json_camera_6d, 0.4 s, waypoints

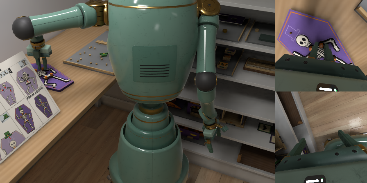R 407 268 1703, 30 79 54, -49 61 -62, 110. L -490 -126 1668, 0 82 57, 99 7 -10, 20. Base. Camera 1648, 0 -83 -56
{"right": {"position": [0.407, 0.268, 1.703], "rotation": [0.817, 0.084, -0.571, -0.494, 0.612, -0.617], "gripper": 0.110}, "left": {"position": [-0.490, -0.126, 1.668], "rotation": [0.120, -0.565, 0.816, 0.993, 0.067, -0.100], "gripper": 0.020}, "base": [0.000, 0.000, 0.000]}

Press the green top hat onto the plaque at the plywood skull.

{"right": {"position": [0.407, 0.268, 1.703], "rotation": [0.817, 0.084, -0.571, -0.494, 0.612, -0.617], "gripper": 0.110}, "left": {"position": [-0.490, -0.135, 1.664], "rotation": [0.124, -0.565, 0.816, 0.992, 0.069, -0.104], "gripper": 0.021}, "base": [0.000, 0.000, 0.000]}
